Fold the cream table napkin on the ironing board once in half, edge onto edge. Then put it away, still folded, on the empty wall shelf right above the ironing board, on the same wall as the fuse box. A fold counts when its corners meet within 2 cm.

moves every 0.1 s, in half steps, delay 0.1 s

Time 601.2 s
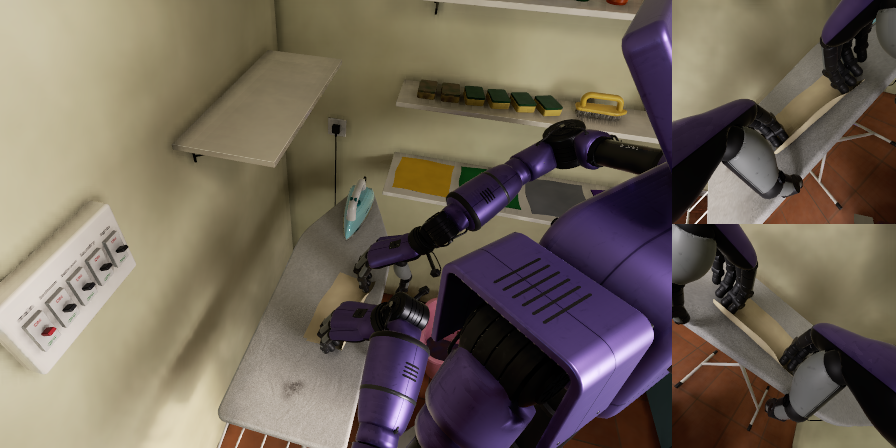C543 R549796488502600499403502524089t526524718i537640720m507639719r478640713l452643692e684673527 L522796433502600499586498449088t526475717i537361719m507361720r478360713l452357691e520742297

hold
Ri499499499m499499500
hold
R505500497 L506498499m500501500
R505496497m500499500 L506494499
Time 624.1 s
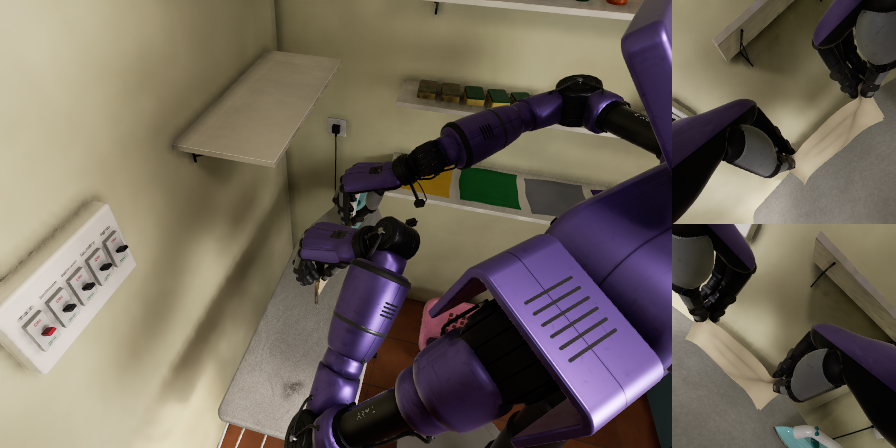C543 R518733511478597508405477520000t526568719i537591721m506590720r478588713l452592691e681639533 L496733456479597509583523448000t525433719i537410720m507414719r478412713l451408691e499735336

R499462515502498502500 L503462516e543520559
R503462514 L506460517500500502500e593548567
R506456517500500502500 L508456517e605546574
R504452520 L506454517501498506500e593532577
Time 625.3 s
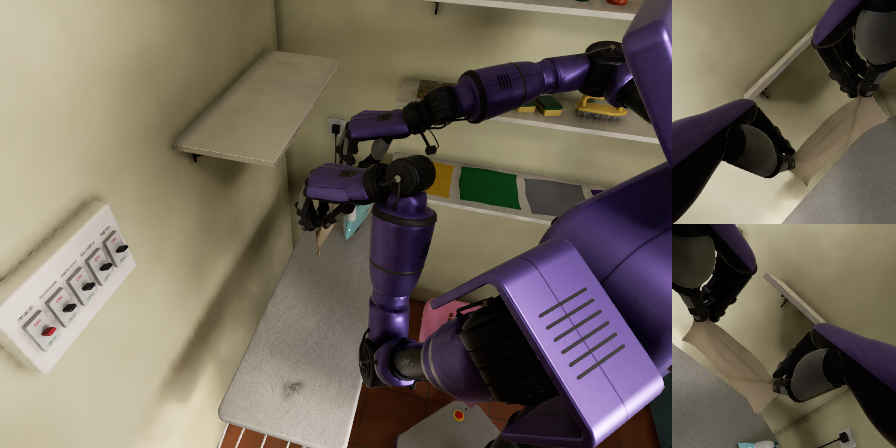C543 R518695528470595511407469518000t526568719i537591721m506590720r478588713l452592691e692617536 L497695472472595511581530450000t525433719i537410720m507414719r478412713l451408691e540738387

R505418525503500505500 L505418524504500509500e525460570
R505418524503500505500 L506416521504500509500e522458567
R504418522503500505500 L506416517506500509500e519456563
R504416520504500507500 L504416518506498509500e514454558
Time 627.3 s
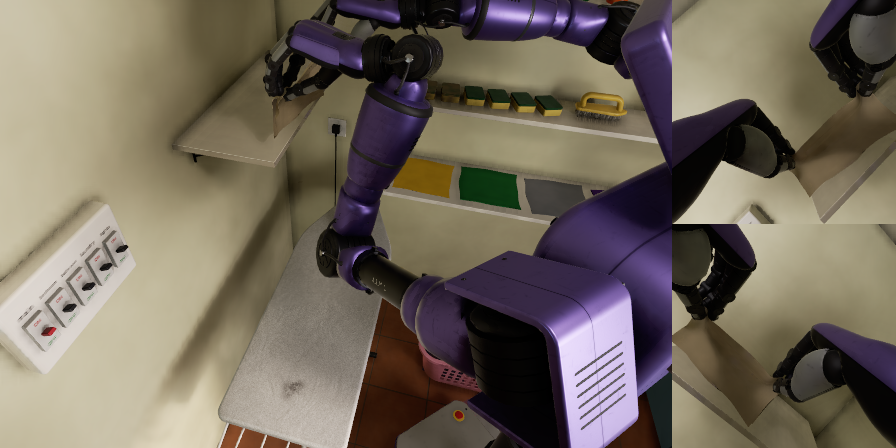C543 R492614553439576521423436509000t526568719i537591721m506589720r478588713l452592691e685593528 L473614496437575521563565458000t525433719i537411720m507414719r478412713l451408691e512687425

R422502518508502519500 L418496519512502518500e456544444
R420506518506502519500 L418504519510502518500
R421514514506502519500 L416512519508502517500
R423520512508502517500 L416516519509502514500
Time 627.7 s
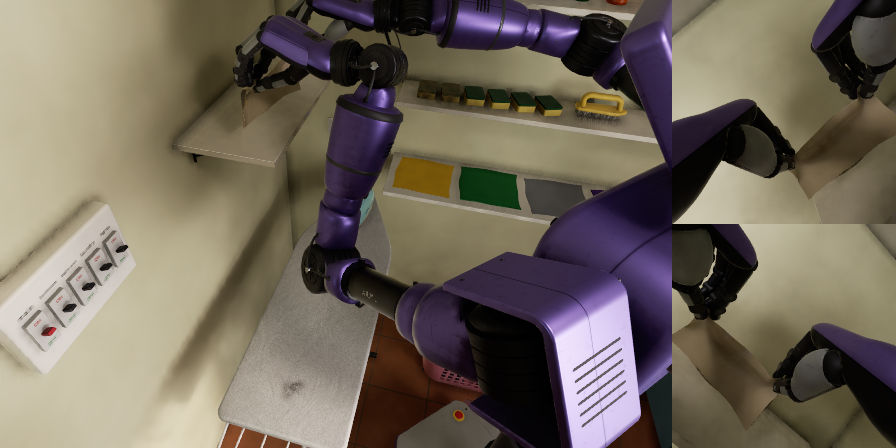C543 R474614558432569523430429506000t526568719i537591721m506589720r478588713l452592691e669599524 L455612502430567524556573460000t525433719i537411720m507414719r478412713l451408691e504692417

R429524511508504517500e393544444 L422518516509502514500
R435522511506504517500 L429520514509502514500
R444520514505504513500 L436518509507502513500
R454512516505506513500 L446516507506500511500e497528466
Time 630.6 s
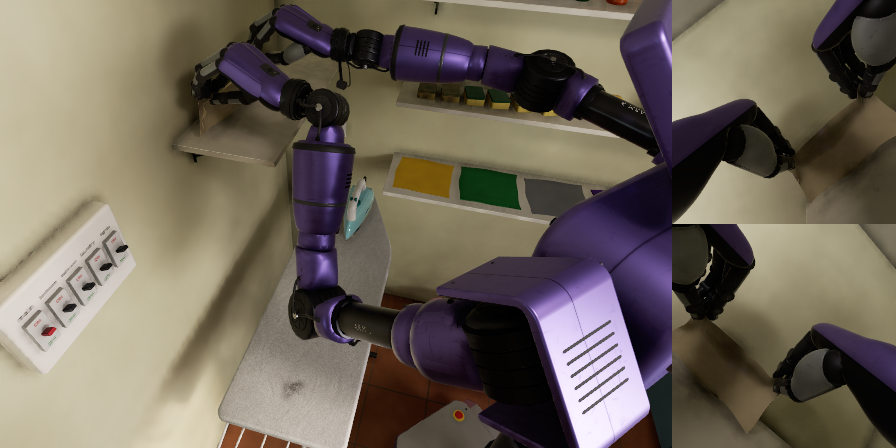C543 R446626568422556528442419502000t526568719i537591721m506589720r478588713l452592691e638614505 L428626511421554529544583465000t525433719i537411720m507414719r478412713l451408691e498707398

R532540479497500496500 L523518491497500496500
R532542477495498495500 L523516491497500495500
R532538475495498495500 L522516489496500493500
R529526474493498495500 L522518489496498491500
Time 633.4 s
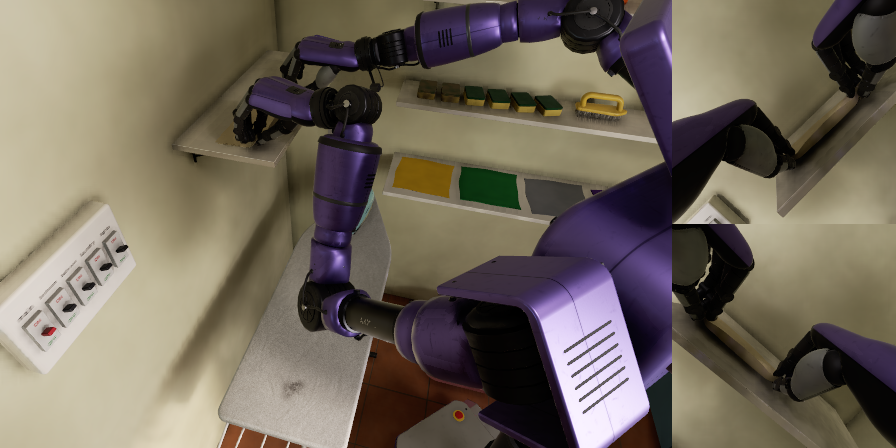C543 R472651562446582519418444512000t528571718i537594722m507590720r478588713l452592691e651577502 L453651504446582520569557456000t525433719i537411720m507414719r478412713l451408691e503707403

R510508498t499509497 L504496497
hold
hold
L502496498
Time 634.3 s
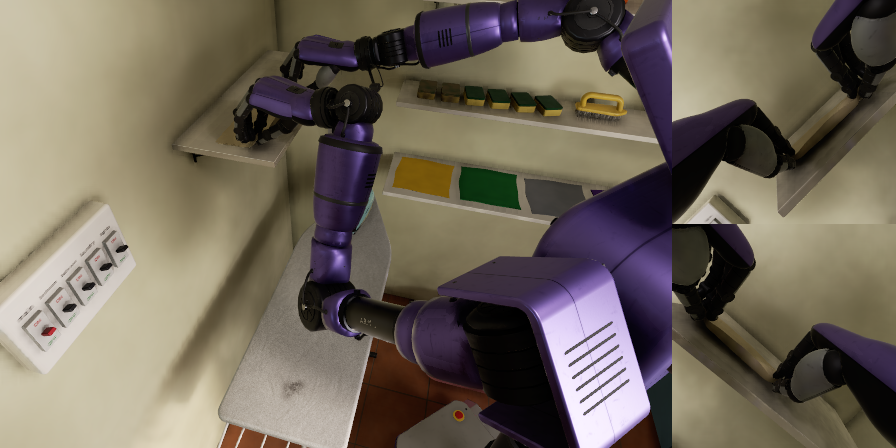C543 R472651561447582520418444512000t527568719i537590720m506589720r478588713l452592691e650576501 L453651504446582520569557456000t525433719i537411720m507414719r478412713l451408691e503707403

R512502498i499493498e464528485 L503494495
R514498497498502498500t500508497i500502500m501501499r500503500l500503500e461522481 L507490494500500498500t502483494i500501499m501498499r500497500l500497500
R516500497497502496500t500500499i500505500m501508500r500510500l499510500 L511490496497500496500t501495497i499503496m500490500r500490500l500491500
R517500494499500494500t500494499i500511500m500513500r500515500l502510500e458516472 L513492495497500495500t501505498i500487501m500487500r500486500l502490499
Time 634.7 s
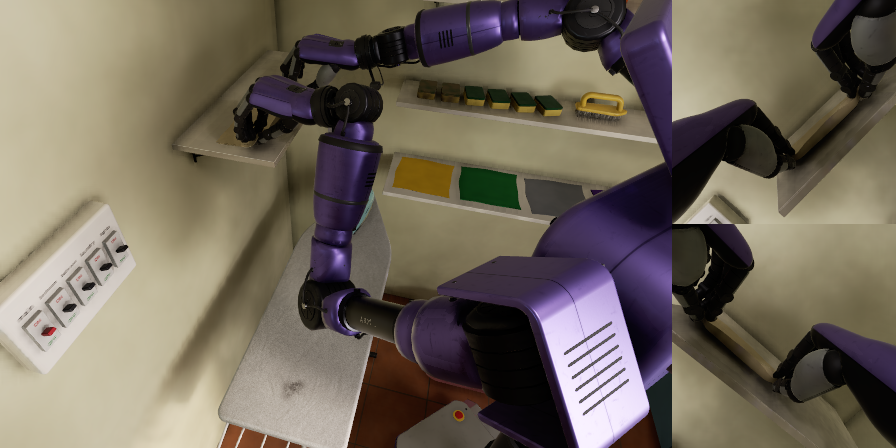C543 R473651561447583519417445513000t526568718i537591721m507590719r478590713l452593691e650576501 L454650504447582520570556456000t525433719i537410720m507413718r478410713l451406691e503707404

R521502494499500494500t500493499i500513499m500512500r500511500l501510500 L517498492496500493500t501507499i500487500m500485501r500488500l501490500
R525506495498502492500i500512498r500507500l500508500e465516479 L519498492496500493500t501509500i500485500m500491501l500492500
R525502495496502493500t500497500i500505499r500502500l499505500e468520484 L523498491496500493500t500504501i500496499
R528504496496502491500e468520484 L525498493496500491500i500500499
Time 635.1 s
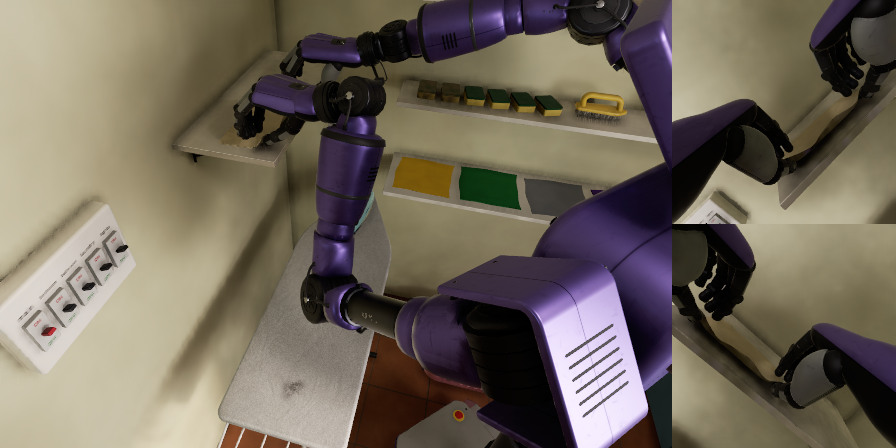C543 R476650560451585518415449513016t526561717i537603719m507603719r478604713l452606691e651572498 L458650503451585518573552454018t526440717i537395720m507397719r478396713l452394691e505705407

R527506492496500491500i500499500 L523498493496500491500t500499500
R524506495498500492500e470526492 L519500492496498493500i500501500
R518502496499500494500 L515500493
R514502499e469536498 L511500496500500498500
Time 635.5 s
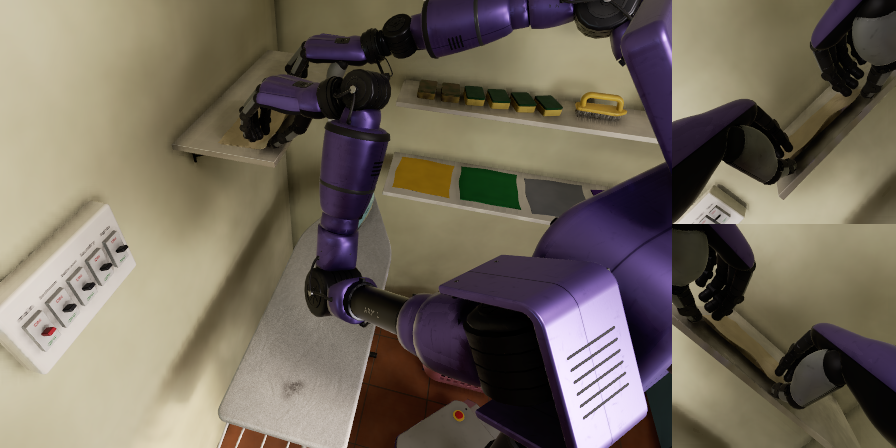C543 R481651559456588516413454514017t526560717i537603719m507603719r478604713l452607691e652567496 L462651502456588516576546454016t526439717i537396719m507397719r478396713l452392691e507703410

R507500496 L507498496
R506500499500502498500
hold
hold
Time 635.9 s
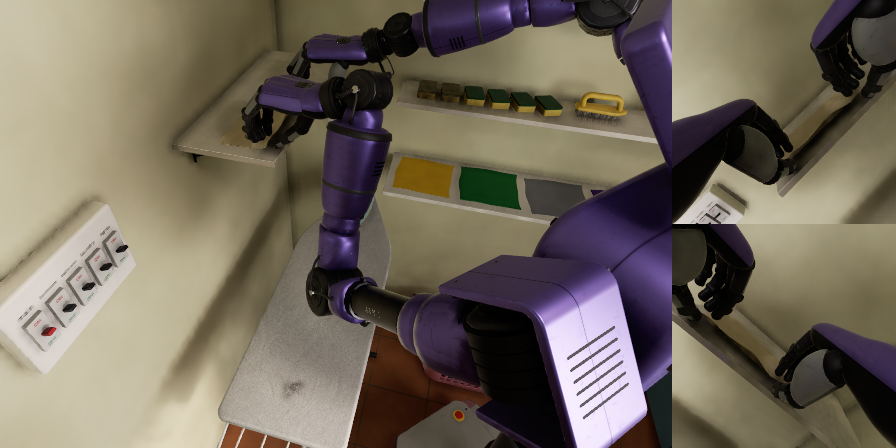C543 R482652558457589516412455515016t526561717i537603719m507603719r478604713l452607691e652566495 L463651502457589517576546454016t526439717i537397719m507397719r478396713l452392691e508703411

R504500499
hold
hold
Rt500500501 L501496496
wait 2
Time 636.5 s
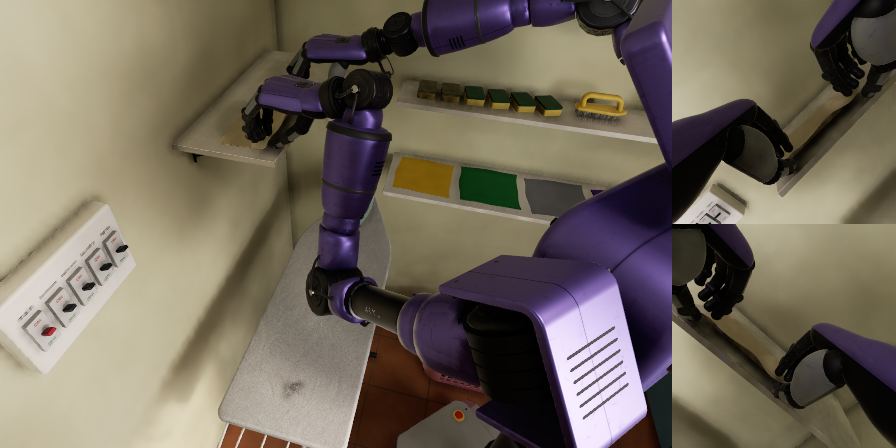C543 R482652559458589516412455515016t526561717i537603719m507603719r478604713l452607691e652566495 L463651502457589516576546454016t526439717i537397719m507397719r478396713l452392691e507703411

hold
Rt500499500
R502496500500500502500 L504492497
R502486498501500504500e482546520 L505484497500500502500
R500480498501500504500 L502476498501500504500
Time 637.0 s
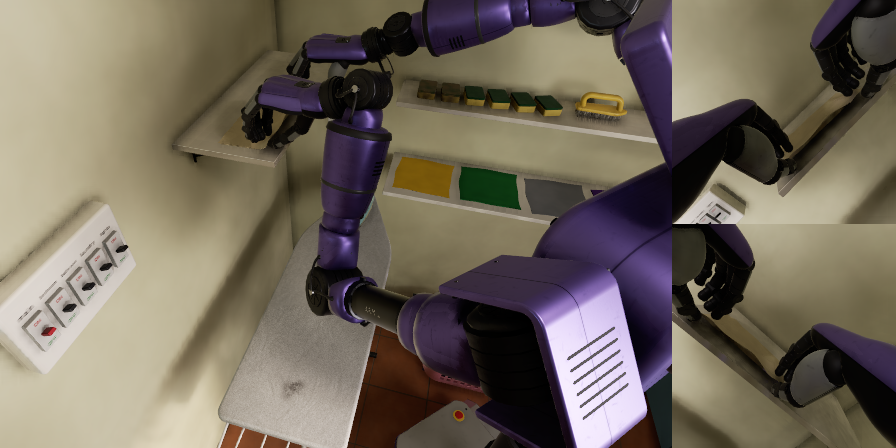C543 R482651558457589516412455514016t526561718i537603719m507603719r478604713l452607691e652566495 L463651501457589516576546454016t526439717i537397719m507397719r478396713l452392691e507702411

R496478503501500504500 L494474501501500504500
R484482503501500506500e465562517 L481476506501500504500
R469490508501500506500 L466484511503500504500
R462498514e439590510 L457494517503500504500
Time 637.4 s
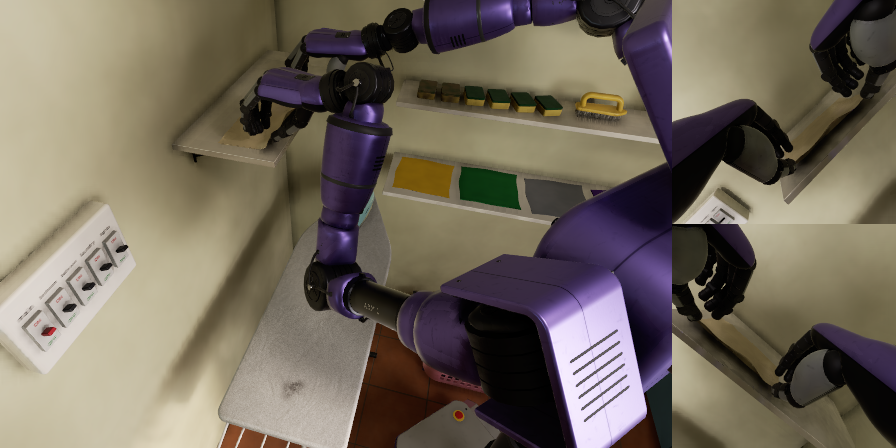C543 R480647559454587517413452514017t526560718i537603719m507603719r478604713l452607691e653567497 L462646502454587517575548454016t526439717i537397719m507397719r478396713l452392691e506699412

R458500513 L455502517
R467502509 L462504514
R482504500e455582507 L477506507
R499504494 L496508499
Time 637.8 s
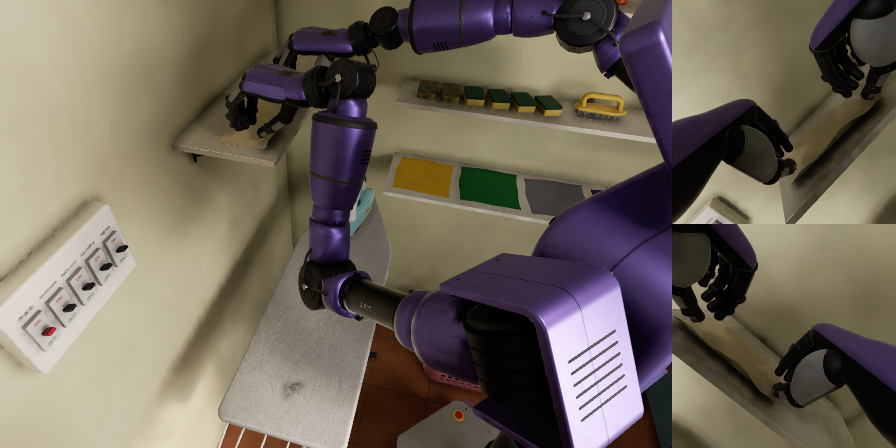C543 R471648562455588515413453514017t526560718i537603719m507603719r478604713l452607691e643576495 L452646507454587516574548454016t526439717i537397719m507397719r478396713l452392691e503698412

R515504495 L515510495
R523506493 L525510491
R527508490 L527510490
R522510489 L521508492
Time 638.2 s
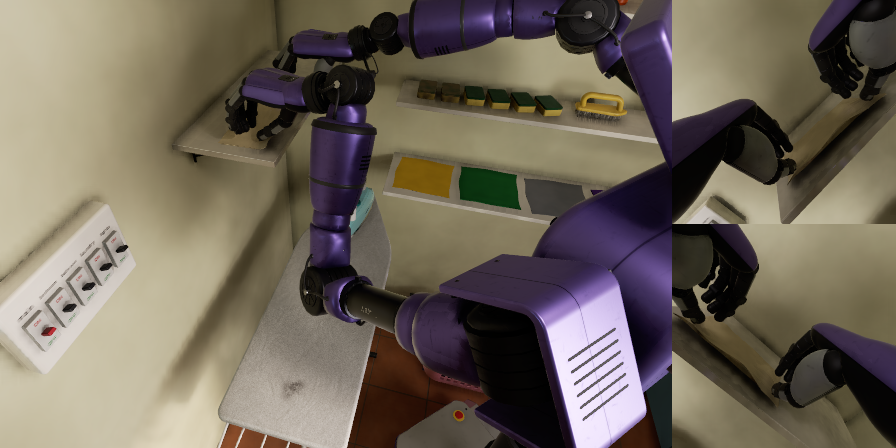C543 R472649562453587518414451514017t526560718i537603719m507603719r478604713l452607691e646576497 L453649507453586518574550454016t526439717i537397719m507397719r478396713l452392691e504701410

R519510492 L516506491
R514508497 L511504494
hold
hold
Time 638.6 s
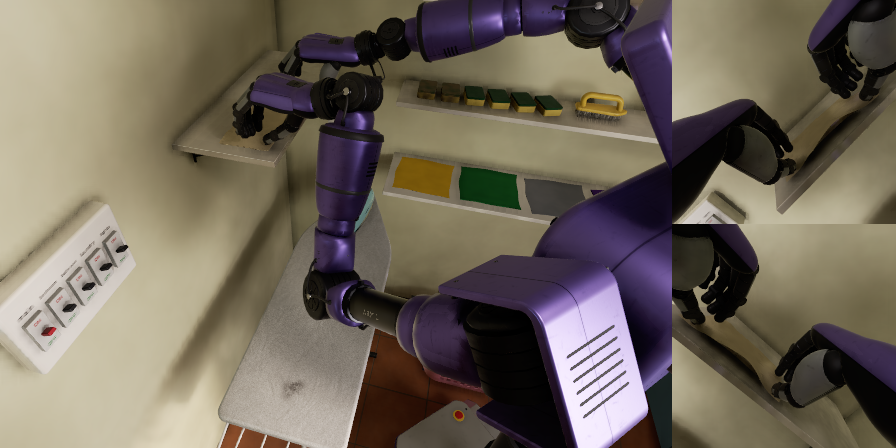C543 R475651560452586518415450514017t526560718i537603719m507603719r478604713l452607691e651573500 L457651505452586518574550455016t526439717i537397719m507397719r478396713l452392691e506704409

hold
hold
hold
R504498497
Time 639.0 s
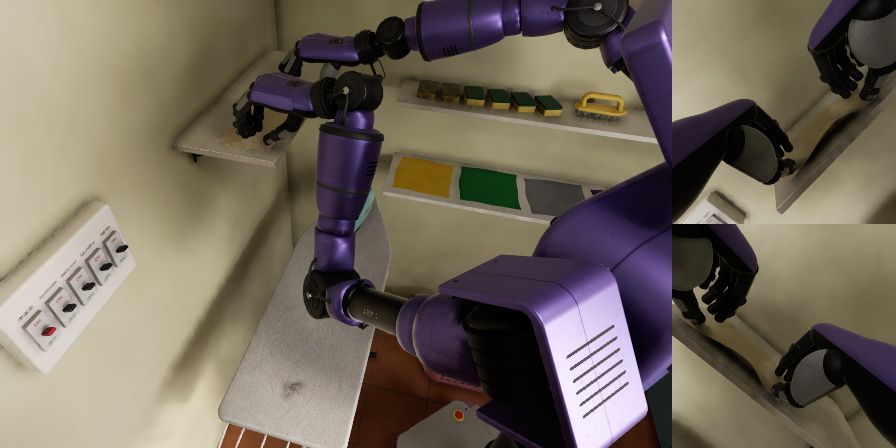C543 R475651560453587517414451514016t526561718i537603719m507603719r478604713l452607691e650574500 L457651506453586518574550454016t526439717i537397719m507397719r478396713l452392691e506703409

R504498499
hold
hold
hold
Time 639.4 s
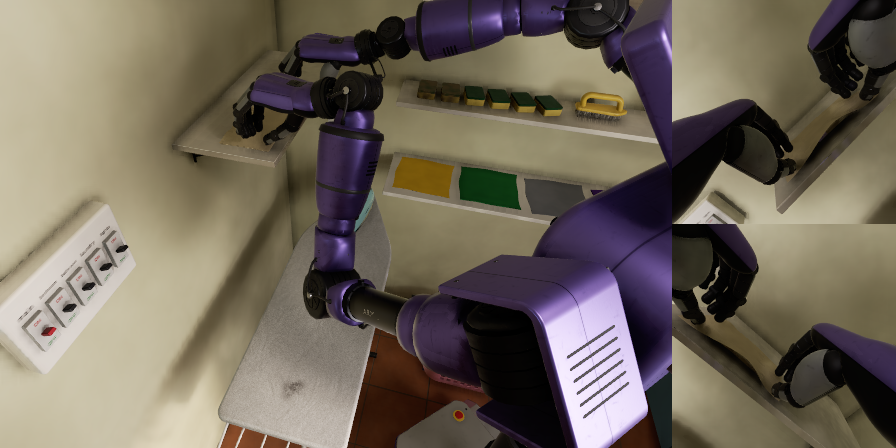C543 R475651560453587517414451514016t526560718i537603719m507603719r478604713l452607691e650574500 L457651506453586518574550454016t526439717i537397719m507397719r478396713l452392691e506703409

R502492498 L503486493
R500484498 L502474487e489484508
R493480497502500502500 L503462477500500502500
R485480495503500504500 L505458466503500504500
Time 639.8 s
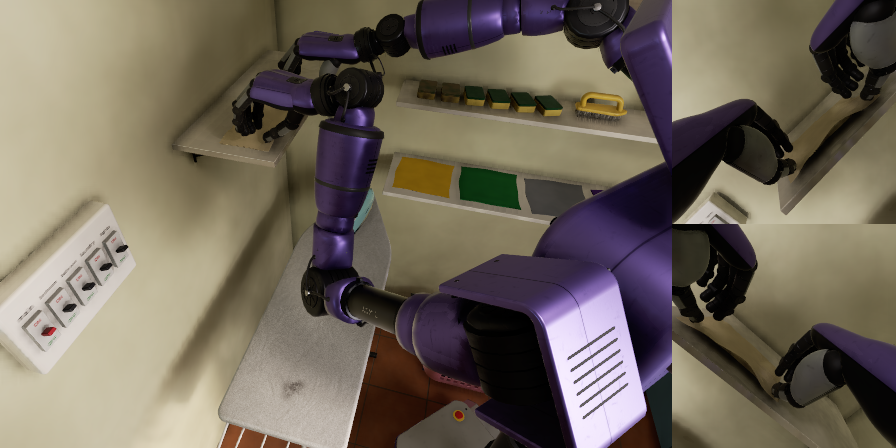C543 R475649561453587517414451514016t526560718i537603719m507603719r478604713l452607691e650573499 L457648504452586517574550454016t526439717i537397719m507397719r478396713l452392691e505702410

R473484489 L513464452504498507500
R468488482 L516476440504496507500
R466494462501502504500 L520490430504496509500
R467496450503502505500 L519500423502496510500
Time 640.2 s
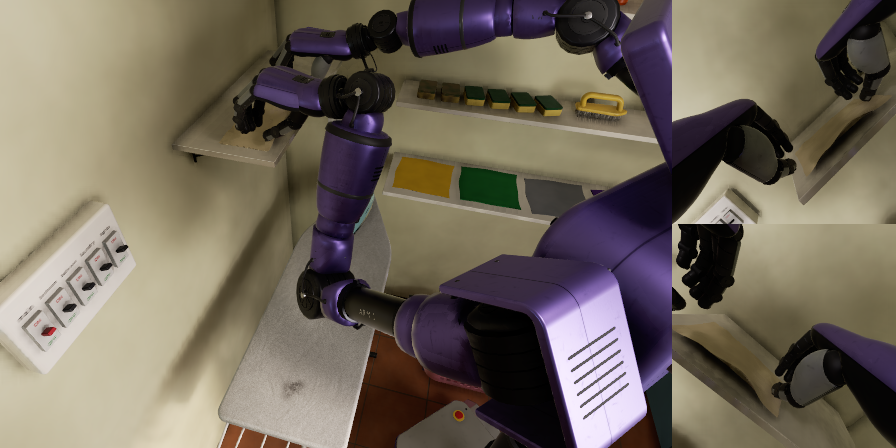C543 R468646558452586517414450513016t526560718i537603719m507603719r478604713l452607691e644576495 L459641494447582520571556457016t526439717i537397719m507397719r478396713l452392691e502702408

R475496440503502505500 L520510420501496506500e489532457
R480496435503502504500 L518514421501496504500
R483498438 L515518425499496504500e525546472
R487502446 L512522430496494503500e539550480
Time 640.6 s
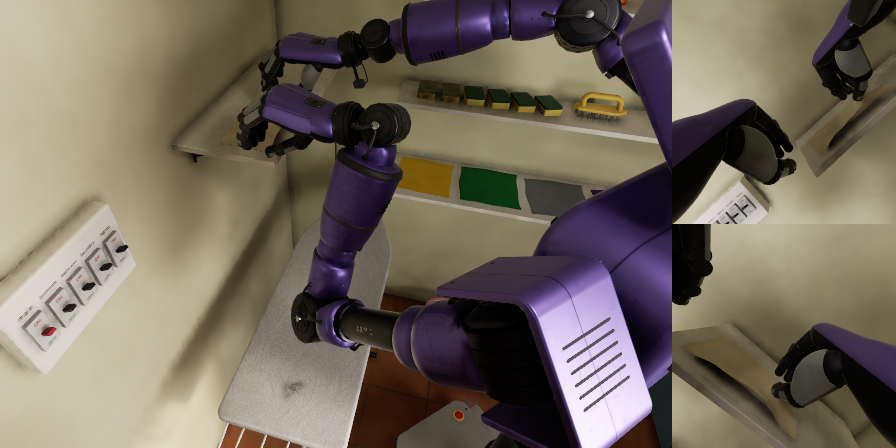C543 R462646546450585518416448513016t526560718i537603719m507603719r478604713l452607691e641573490 L463643477441577523567563461016t526439717i537397719m507397719r478396713l452392691e500710397

R494506460 L510528437496494503500
R501504475 L508530441497494505500e529548463
R511508482 L506536442499494504500e548558466
R520512488 L507540445501492504500
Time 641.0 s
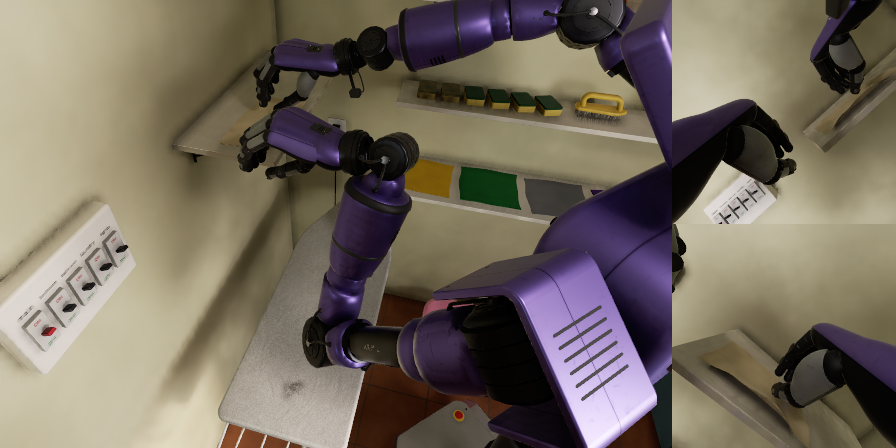C543 R460647538450585519416448513016t526560718i537603719m507603719r478604713l452607691e639570485 L464649463437575522565566463016t526439717i537397719m507397719r478396713l452392691e506721388

R527510492 L508540449499492504500
R527508492 L508538458499494504500
R521510494 L505532466498496502500e526534456
R515508493 L501522475498496502500e532528475
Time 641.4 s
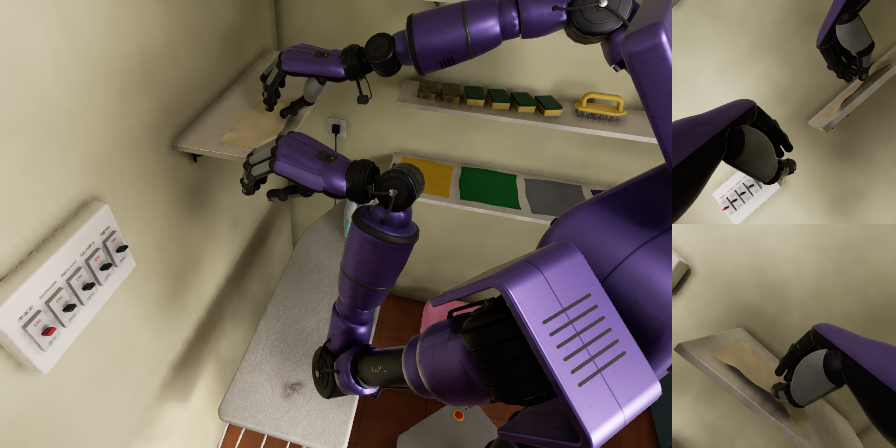C543 R465649536450584520416447513016t526560718i537603719m507603719r478604713l452607691e644568488 L465658453434572521564569466016t526439717i537397719m507397719r478396713l452392691e512732375

R510506498 L502512487
R506502501
hold
hold
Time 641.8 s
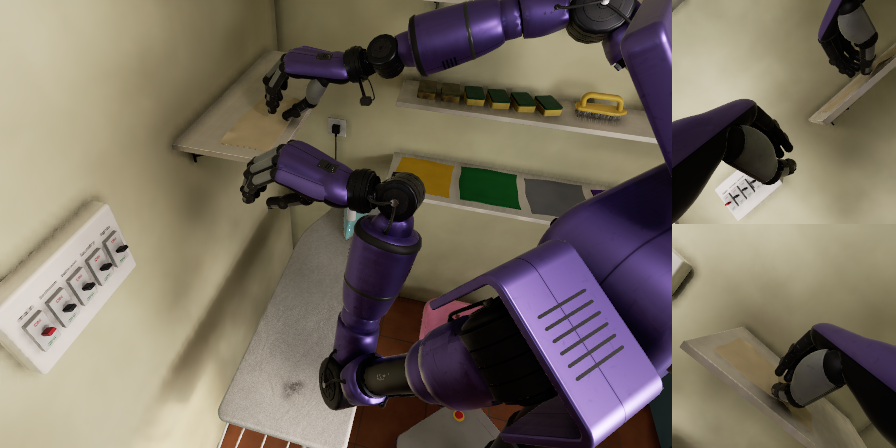C543 R466651536450585519416447513016t526560718i537603719m507603719r478604713l452607691e645568490 L465660451433571520563570467016t526439717i537397719m507397719r478396713l452392691e516737371

hold
hold
R504496497
R504486501500500502500
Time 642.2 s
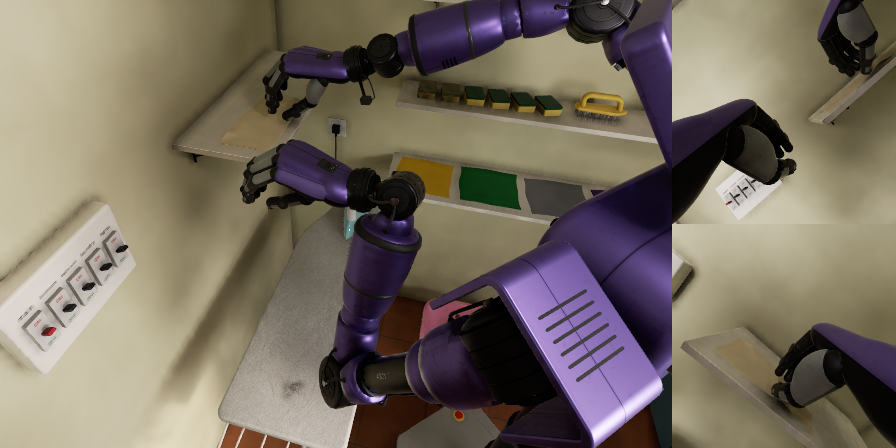C543 R466651536450585518416448513016t526560718i537603719m507603719r478604713l452607691e645568490 L465660451433571520564569466016t526439717i537397719m507397719r478396713l452392691e516736371

R506474507501500506500
R508464517502500508500
R509460523502500510500
R514464538502500512500e512566561
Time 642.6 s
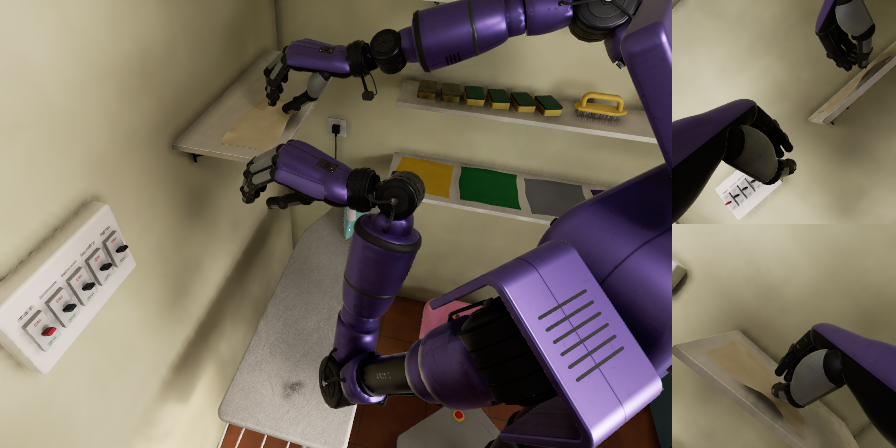C543 R467645538447582520418444513016t526560718i537603719m507603719r478604713l452607691e648567493 L465660451433572520564569466016t526439717i537397719m507397719r478396713l452392691e516736372

R516474548500500512500e520588580
R521486563499500515500
R527494574499500516500
R531506581499498516500e528642588
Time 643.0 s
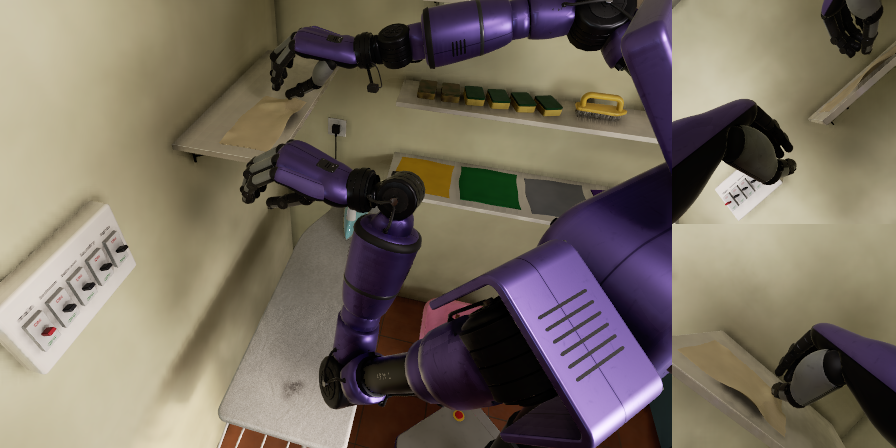C543 R470639550441577523423437512017t526560718i537603719m507603719r478604713l452607691e657576506 L465660451433572520564569466016t526439717i537397719m507397719r478396713l452392691e516736371

R529514580497498517500
R529520584498500519500
R531522581500500518500e512652549
R533522579499500516500
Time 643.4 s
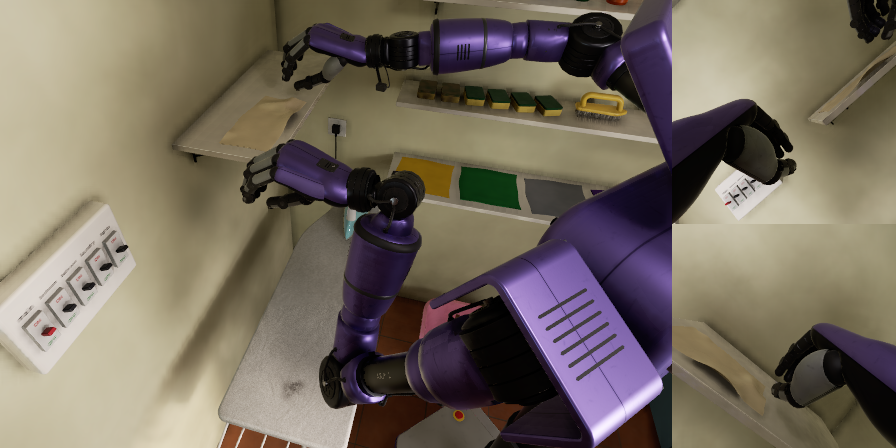C543 R475642568434571524429430511017t526560718i537603719m507603719r478604713l452607691e667597522 L465660451433572520564569466016t526439717i537397719m507397719r478396713l452392691e516736371

R530518576495500517500
R527514570495500517500
R526514566497500515500
R524510567499502515500e465560489
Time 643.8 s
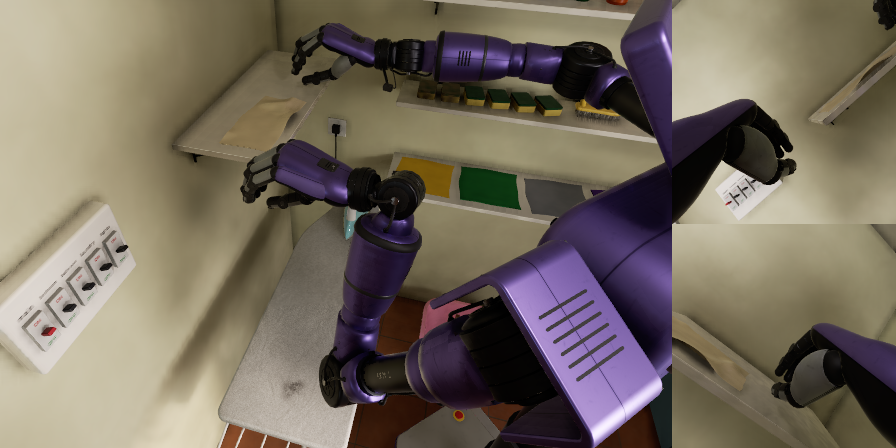C543 R480645584427565522436424512017t526560718i537603719m507603719r478604713l452607691e673617529 L465660451433572520564569466016t526439717i537397719m507397719r478396713l452392691e516736372

R524506567499504515500 Le504500499
R525504562499504515500
R526500558499502515500
R525508552498502513500
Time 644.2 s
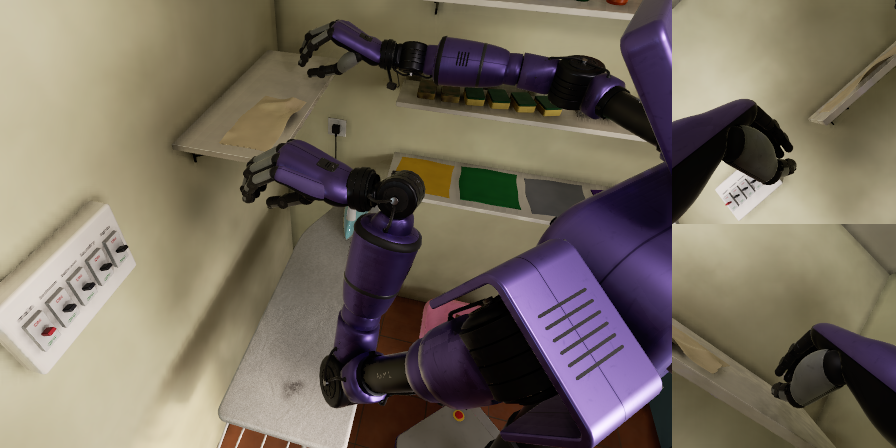C543 R485645600421558521444418513017t526560718i537603719m507603719r478604713l452607691e673625530 L465660451433572520564569466016t526439717i537397719m507397719r478396713l452392691e516736372

R519504545498504511500
R515506534499504506500
R512504520499504506500
R509502504
